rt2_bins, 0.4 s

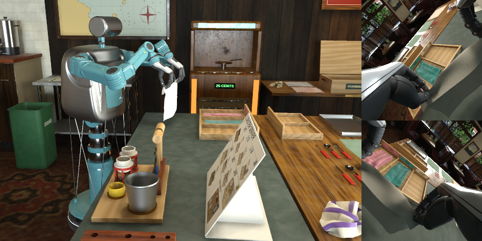R 501 -91 254, 0 0 -100, 100 5 0, 0, tips 16 38 124, 21 52 125, 5 53 124. L 498 102 254, 0 -1 -100, -100 5 0, 0, tips 17 -41 122, 21 -56 125, 4 -56 124. Base. Camera 1137 -1804 601, -29 91 -28, 95 31 1

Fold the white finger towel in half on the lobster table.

0 128 128 128 128 128 128 255 128 128 128 128 128 128 128 128 128 128 128 128 128 128 128 255 128 128 128 128 128 128 128 128 128 95 195 128
